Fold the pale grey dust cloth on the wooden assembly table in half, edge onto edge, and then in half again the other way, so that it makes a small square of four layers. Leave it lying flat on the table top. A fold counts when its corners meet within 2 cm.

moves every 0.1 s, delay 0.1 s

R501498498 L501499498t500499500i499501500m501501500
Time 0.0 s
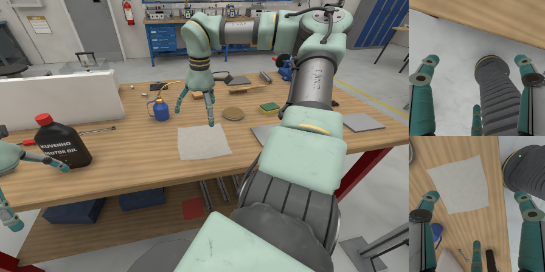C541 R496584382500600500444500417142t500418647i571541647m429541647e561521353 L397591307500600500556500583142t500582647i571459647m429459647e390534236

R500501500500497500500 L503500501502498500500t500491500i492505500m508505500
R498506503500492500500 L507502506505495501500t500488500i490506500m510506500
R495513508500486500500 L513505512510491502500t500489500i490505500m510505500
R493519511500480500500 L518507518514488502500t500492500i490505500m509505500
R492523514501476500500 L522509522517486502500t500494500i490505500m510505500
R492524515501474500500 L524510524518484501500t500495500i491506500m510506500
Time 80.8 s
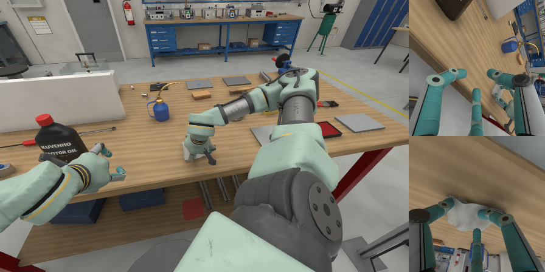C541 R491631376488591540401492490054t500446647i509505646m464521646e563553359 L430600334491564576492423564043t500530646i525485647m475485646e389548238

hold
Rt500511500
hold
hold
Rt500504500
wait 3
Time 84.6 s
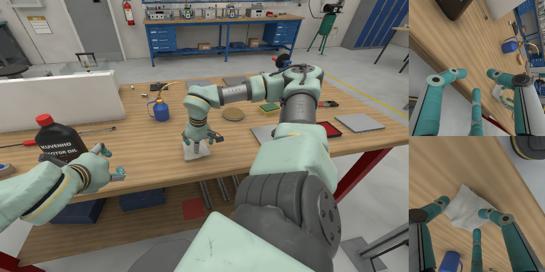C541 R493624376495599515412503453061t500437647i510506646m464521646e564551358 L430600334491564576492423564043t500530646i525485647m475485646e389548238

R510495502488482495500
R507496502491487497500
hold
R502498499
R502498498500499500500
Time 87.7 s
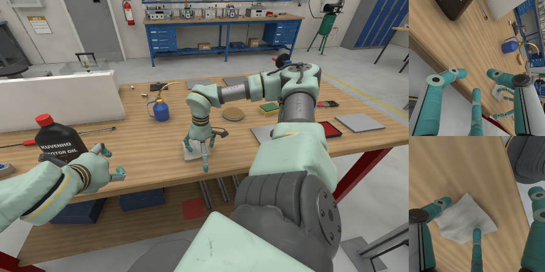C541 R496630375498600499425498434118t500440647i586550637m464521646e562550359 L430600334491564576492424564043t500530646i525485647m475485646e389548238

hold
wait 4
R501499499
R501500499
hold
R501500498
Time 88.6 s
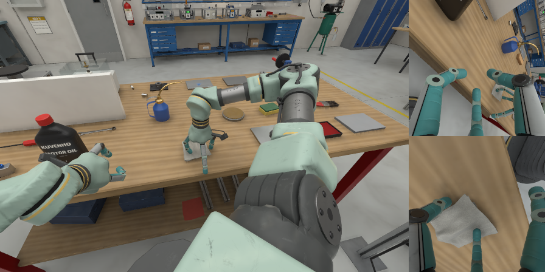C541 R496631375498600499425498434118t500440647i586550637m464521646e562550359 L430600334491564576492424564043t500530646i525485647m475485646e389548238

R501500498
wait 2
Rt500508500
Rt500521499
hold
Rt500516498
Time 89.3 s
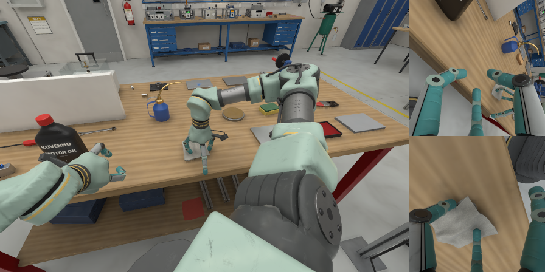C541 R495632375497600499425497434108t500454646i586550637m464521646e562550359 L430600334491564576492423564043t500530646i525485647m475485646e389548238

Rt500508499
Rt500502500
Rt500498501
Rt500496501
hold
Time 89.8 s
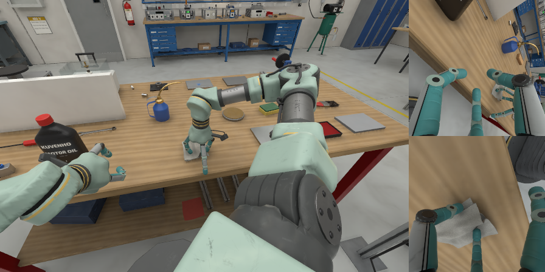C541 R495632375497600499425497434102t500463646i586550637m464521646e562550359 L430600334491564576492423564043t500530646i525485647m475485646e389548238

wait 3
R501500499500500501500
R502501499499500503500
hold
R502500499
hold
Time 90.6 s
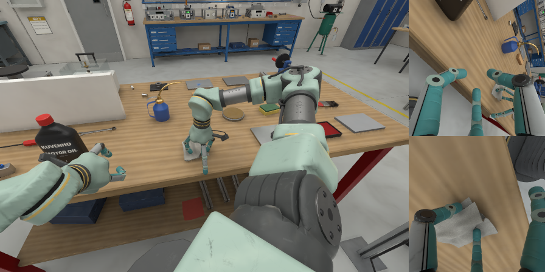C540 R496632375495600499425496434103t500461646i586550637m464521646e564552359 L430600334491564576492423564043t500530646i525485647m475485646e389548238

hold
R501500498
hold
hold
Rm486508500
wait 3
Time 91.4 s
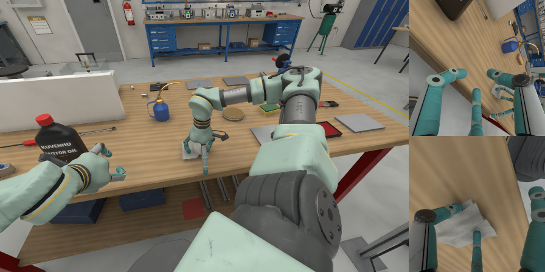C541 R496632375495600499425496434110t500461646i586550637m455526647e564552359 L430600334491564576492423564043t500530646i525485647m475485646e389549238

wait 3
Rt500500501
hold
hold
R506484500
R511469501
R512454502
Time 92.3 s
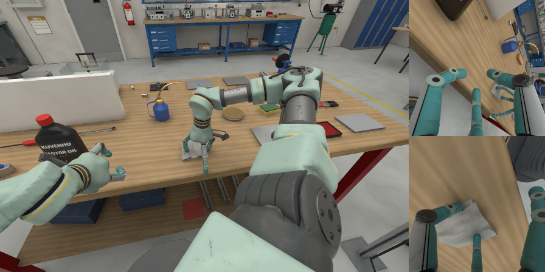C541 R497629375495600499425495434114t500461647i586550637m450529646e566554357 L430600334491564576492424564043t500530646i525485647m475485646e389548238

R511450501
R507462499
hold
hold
hold
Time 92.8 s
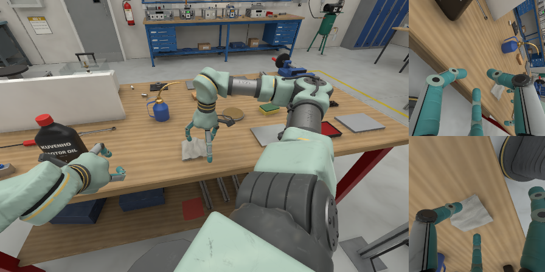C541 R499616376495600498425495434114t500461647i586550637m450529646e570558355 L430600334491564576492423564043t500530646i525485647m475485646e388548238

hold
R501497499
R501496499501500500500
hold
hold
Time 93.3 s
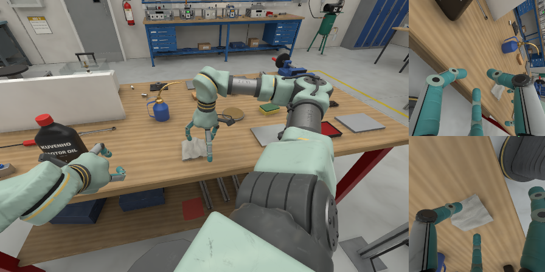C541 R499615376495600499425495434114t500461647i586550637m450529646e570557355 L430600334491564576492424564043t500530646i525485647m475485646e389548238

hold
R501498498
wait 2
R490501508
R479505518
R470508527
R466509530
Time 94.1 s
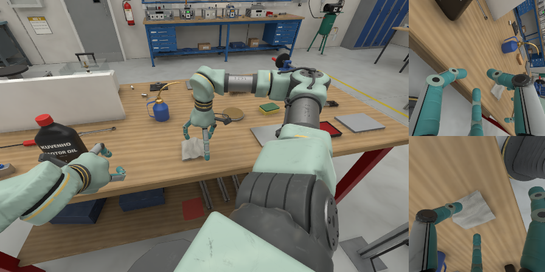C541 R496616379495600499425495434114t500461647i586550637m450529646e567553357 L430600334491564576492423564043t500530646i525485647m475485646e388548238

R464509530500500500500
R465508529e449478513
R474506520
hold
hold
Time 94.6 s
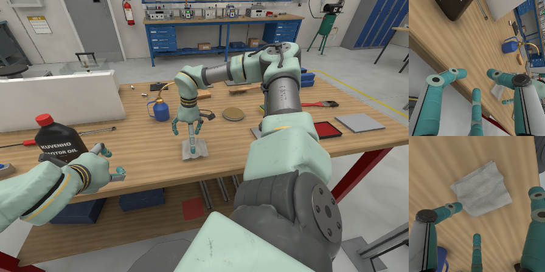C541 R484620390496600498425496434114t500461647i586550637m450529646e549539363 L430600333491564576492424564043t500530646i525485647m475485646e389548238

hold
hold
hold
R500499499
R500502499
R500504499
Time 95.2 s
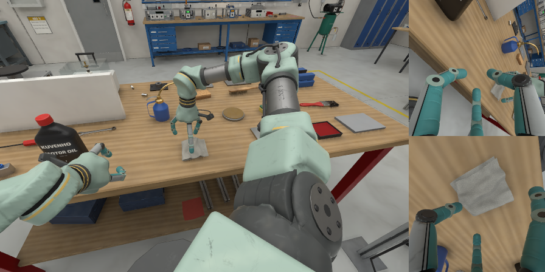C541 R483621391495600499425495434114t500461647i586550637m450529646e547539363 L430600333491564576492423564043t500530646i525485647m475485646e389548238

R500506499
R500506499
R500506499
R500506499
R500506499e493498501
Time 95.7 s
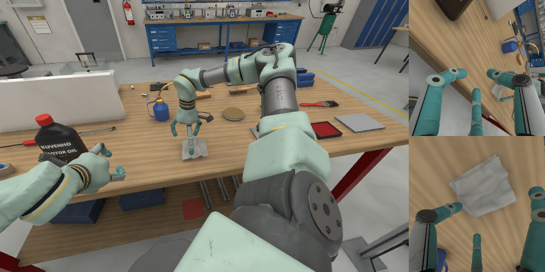C541 R482623391495600499425495434114t500461647i586550637m450529646e546540363 L430600333491564576492424564043t500530646i525485647m475485646e389548238

R500506499e492497501
R500506499
R500505499
R501505499
R501505499e493498501
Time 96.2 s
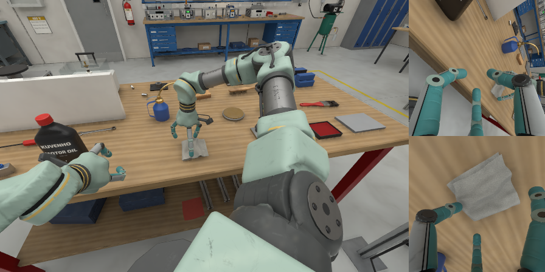C541 R482626391495600499425495434114t500461647i586550637m450529646e544539364 L430600333491564576492424564043t500530646i525485647m475485646e389548238

R502505499e492496501
R502505499e492496501
R502505499e494498501
R503506499e495501501
R502506499
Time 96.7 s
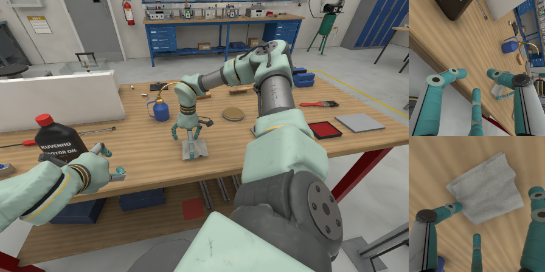C541 R483629391495600499425496434114t500461647i586550637m450529646e543539364 L430600333491564576492423564043t500530646i525485647m475485646e389548238

R502506498
R501505498
R501505498
R501498498
hold
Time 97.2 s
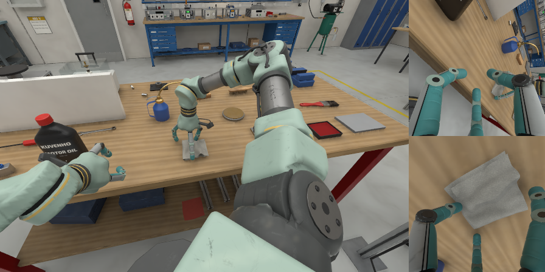C541 R483631392495600499425496434114t500461646i586550637m450529646e542539364 L430600334491564576492423564043t500530646i525485647m475485646e389548238

hold
hold
hold
hold
R504477499
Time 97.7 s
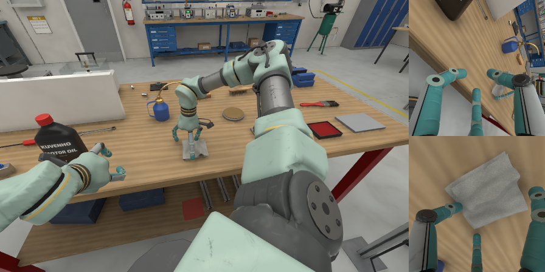C541 R483631392495600499425496434114t500461647i586550637m450529646e542539364 L430600333491564576492424564043t500530646i525485647m475485646e389548238

R507456500
R513438501
R517436501
R515452500
hold
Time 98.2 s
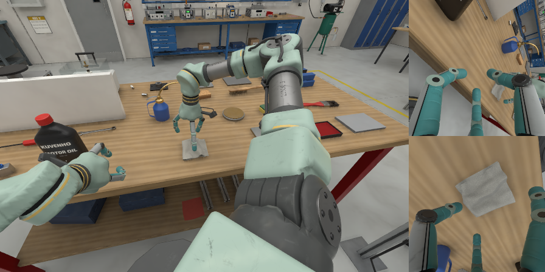C541 R486616392495600499425495434114t500461647i586550637m450529646e549534361 L430600333491564576492423564043t500530646i525485647m475485646e389548238

R504489499
hold
hold
hold
R504481491t500467500i478487509m485508500e505498498
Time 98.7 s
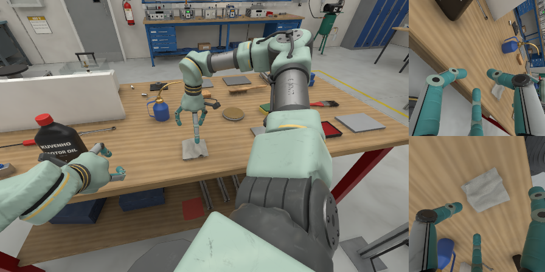C541 R488610393495600499425495434114t500461647i586550637m450529646e551532360 L430600334491564576492424564043t500530646i525485647m475485646e389548238

R508464484t500459501i485491510m481511501
R512451475i490494507m482510500
R517449470i499499502
R520452465t500495498
R522457465
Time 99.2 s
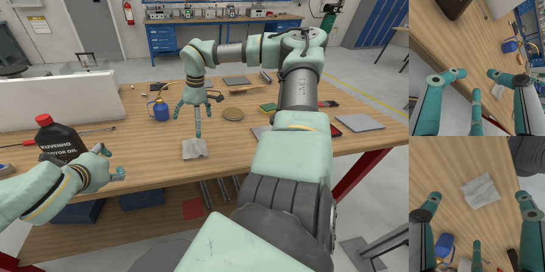C541 R491598387495600499425495434142t500421648i572541647m430540647e558530357 L430600333491564576492423564043t500530646i525485647m475485646e389548238

R517470473t500498499
R511482484
hold
R501497497
hold
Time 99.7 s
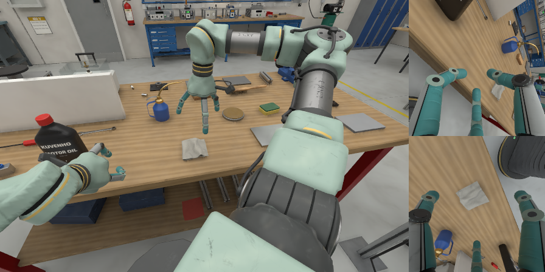C541 R496587378495600499425495434142t500418646i571541647m429541647e565530354 L430600334491564576492423564043t500530646i525485647m475485646e388548238

hold
hold
hold
hold
hold
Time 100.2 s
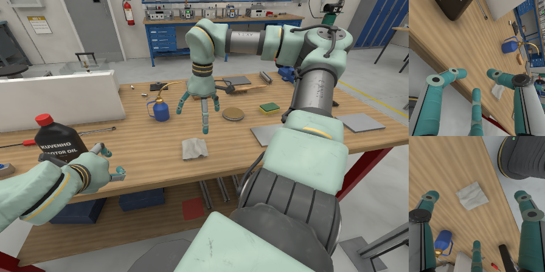C541 R496587378495600499425495434142t500418646i571541647m429541647e565529353 L430600334491564576492423564043t500530646i525485647m475485646e389548238

hold
hold
hold
hold
hold
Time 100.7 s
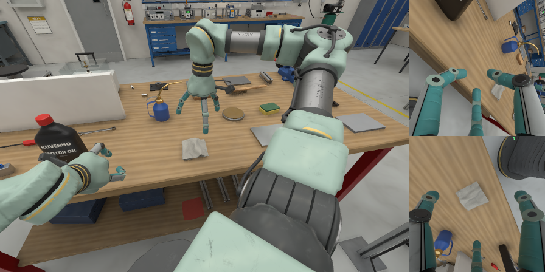C541 R496587378495600499425495434142t500418646i571541647m429541647e565529353 L430600334491564576492424564043t500530646i525485647m475485646e389548238

done
